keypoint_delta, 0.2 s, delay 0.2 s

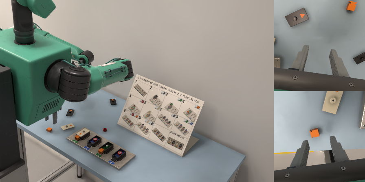R -365 1049 1476, 0 100 0, 87 0 -49, 44. L -214 993 1698, -1 100 0, 59 0 81, 44. Base. Camera 1126, 4 49 87, 100 -8 0

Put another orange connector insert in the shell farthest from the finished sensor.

R491513506496499497500500505 L501500499500500501500500501 B500500500
